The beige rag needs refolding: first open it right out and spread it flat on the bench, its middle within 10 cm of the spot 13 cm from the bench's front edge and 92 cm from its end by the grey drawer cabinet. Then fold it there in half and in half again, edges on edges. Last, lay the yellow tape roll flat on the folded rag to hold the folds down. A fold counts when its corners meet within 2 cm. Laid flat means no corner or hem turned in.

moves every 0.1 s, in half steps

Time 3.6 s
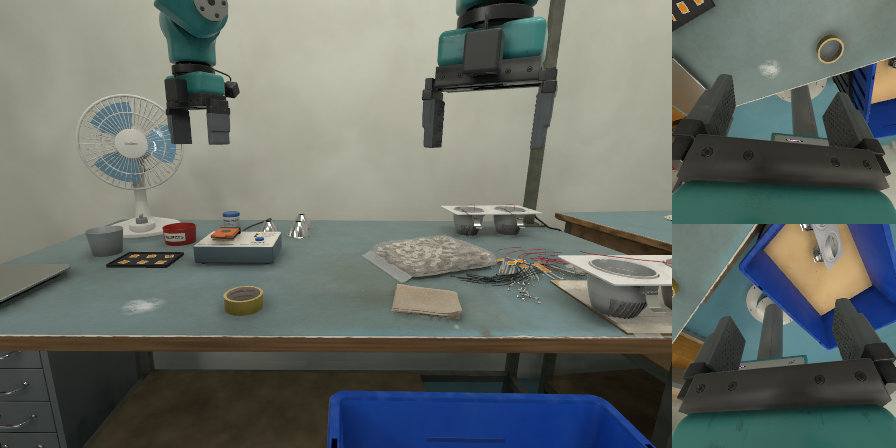C513 R540503344500600500584500446094 L440503410500600500584500446094

hold
hold
R500502502500498500500 L504502501500502500500
R499506504500496500500 L508504502500506500500
R498510508500496500496 L510506500500510500496
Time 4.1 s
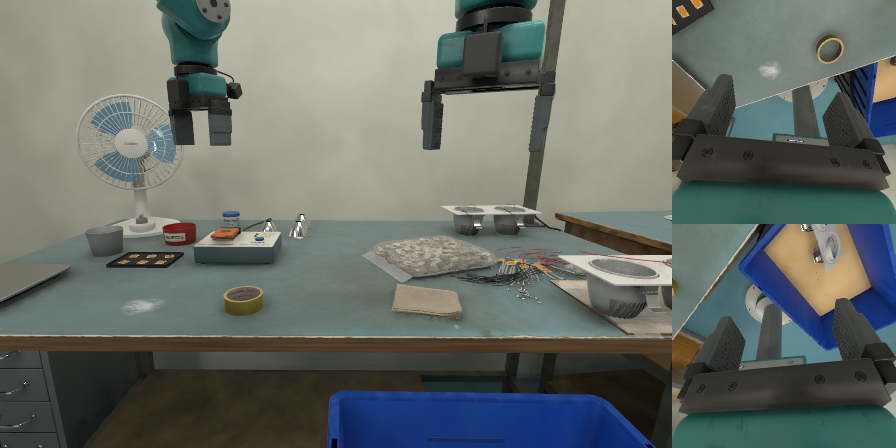C513 R540503345500600500585500447094 L441503411500600500583500444094

R498514510500494500500 L515508499500514500500
R498518512500490500500 L520512500500518500500
R497520514500488500500 L526516503500522500500
R496522518500488500493 L530518504500526500493
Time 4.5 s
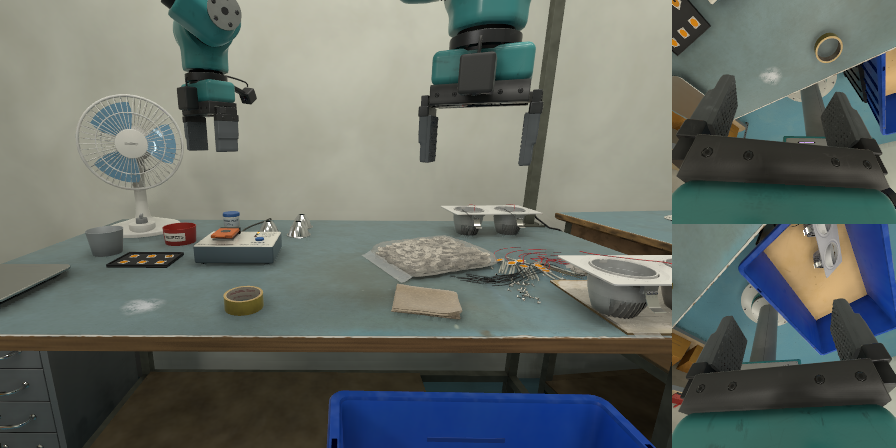C513 R539507347500600500588500453090 L445506411500600500575500434090

R496528522500486500500 L534520503500530500500
R495532524500484500495 L538522504500534500495
R495534525500482500500 L540524504500536500500
R495534525500480500496 L542524502500536500496
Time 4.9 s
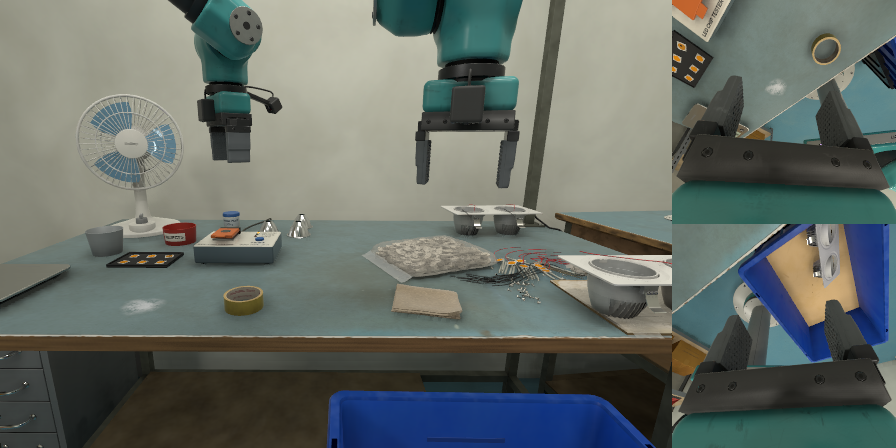C513 R538513352500600500593500464078 L453510412500600500556500417078

R495536525500480500500 L544526503500538500500
R495538525500480500496 L544526503500538500496
R495536525502480500500 L542526502500538500500
R495536525502482500495 L544524503500538498495
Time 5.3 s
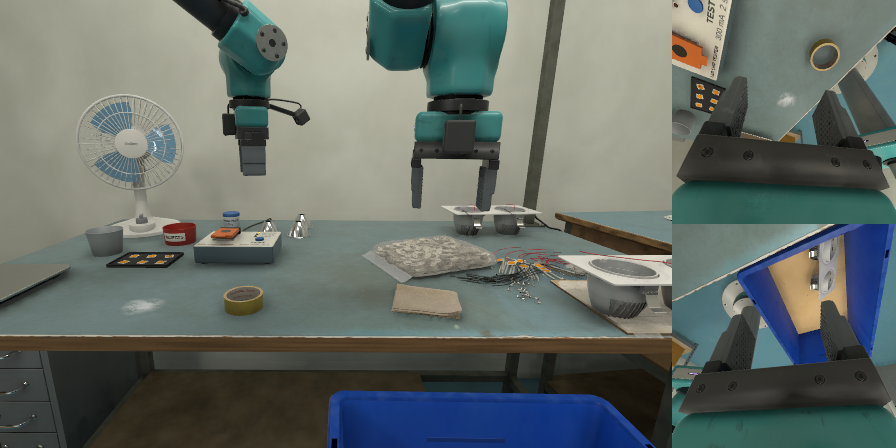C513 R537521358500600500598500479070 L463516412499600500530500405070

R493536525500482500500 L544526503500538498500
R495534525500480500496 L542524504500538500496
R495536527500480500500 L544526503500538500500
R495534525500482500496 L542526502500538500496
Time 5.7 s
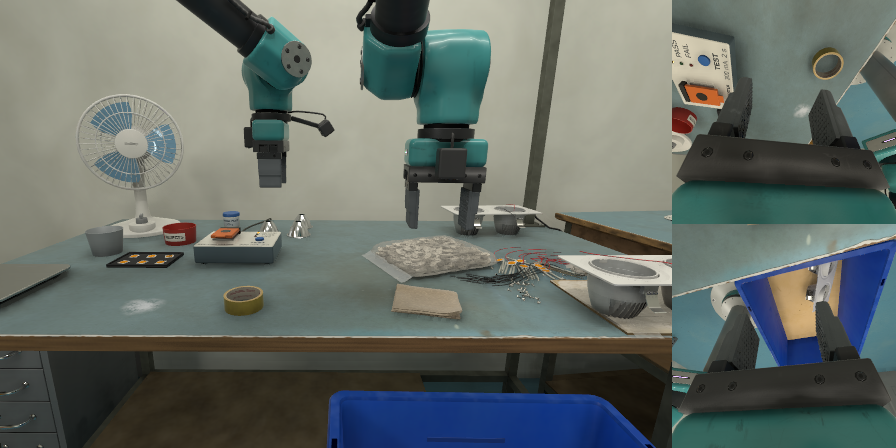C513 R535530364500600500600500495057 L473522413500600500498500400057

R495538525500480500500 L542528502500538500500
R495536525500480500495 L542526502500538500495
R495536525500482500500 L542526502500538500500
R493536525502482500496 L542526502500538498496
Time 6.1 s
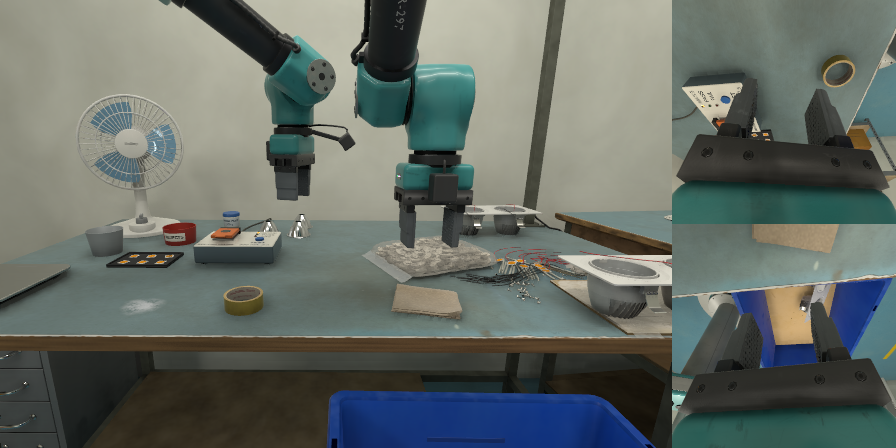C513 R534538370500600500600500510048 L483528413500600499469499405048

R495536525502480500500 L544524505502538498500
R495534525500480500495 L544524505502538500495
R495536525500482498500 L544526503500538500500
R495536525500482498496 L542526502500536500496
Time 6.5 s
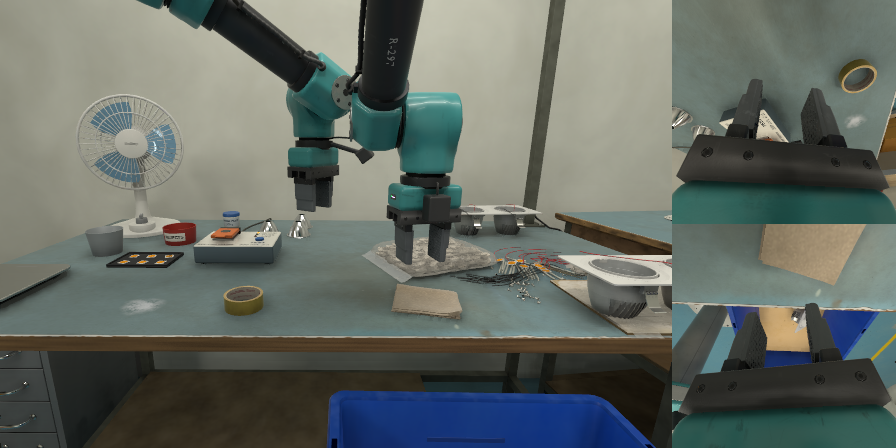C513 R533546376500600500597500524039 L492533414500600500443500418039

R495536525500480500500 L542526502500538500500
R495534524500480500500 L540524502500536500500
R495530524500484500500 L538522504500534498500
R494528521500486500500 L534522503500530498500
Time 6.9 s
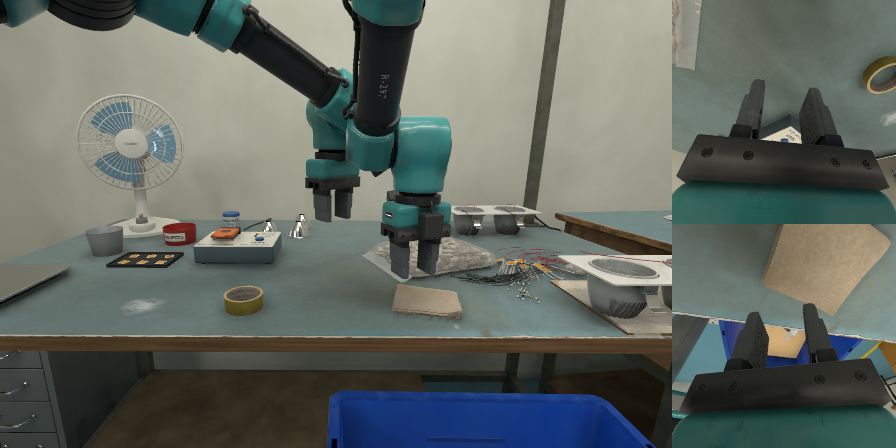C513 R532553381500600500593500537039 L501539415500600500423500437039

R494524519502486500500 L530520502500526500500
R497522516500488500500 L524516501500522500500
R500518512500492500500 L520512502500518500500
R498516510500492500493 L516508503500514500493
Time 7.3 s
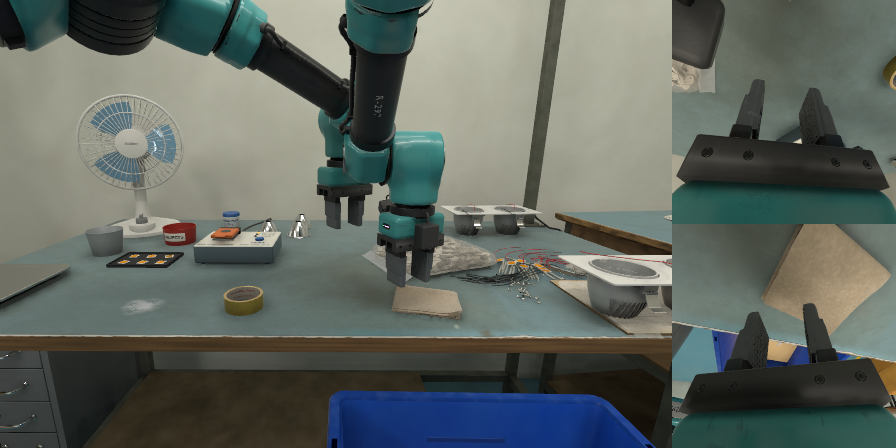C513 R531558384500600500589500545039 L506542415500600500414500449039

R498508508 L512506500500510500500
R499506506500498500500 L508504502500506500500
R500504502500498500500 L504502501
hold
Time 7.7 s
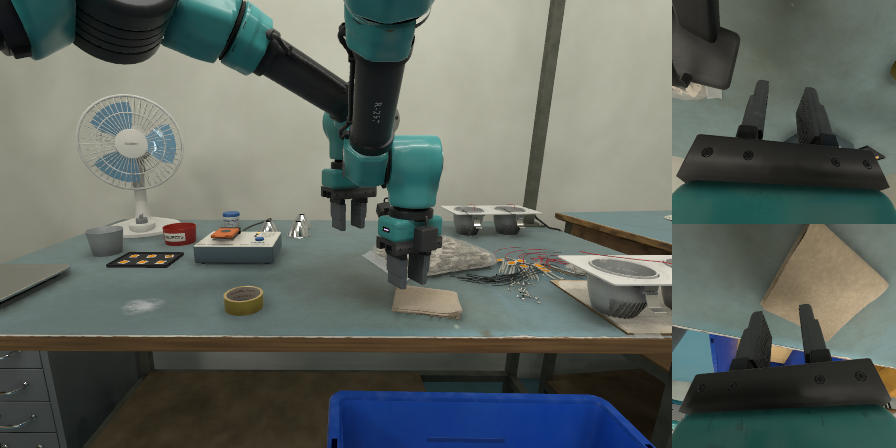C513 R531559385500600500588500547032 L508543415500600500412500453032

hold
hold
R500504500
R500508500
R500514500
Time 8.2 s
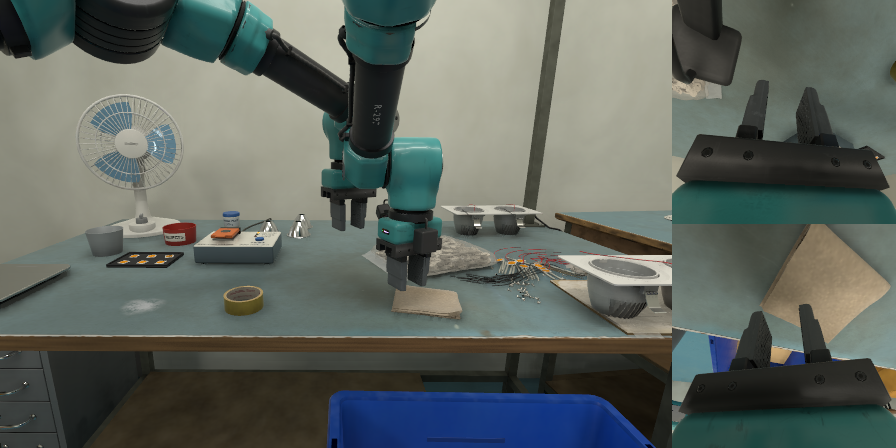C513 R531560385500600500588500547032 L507543415500600500412500453032

R500520498
R500526498
R500528498
R500526498
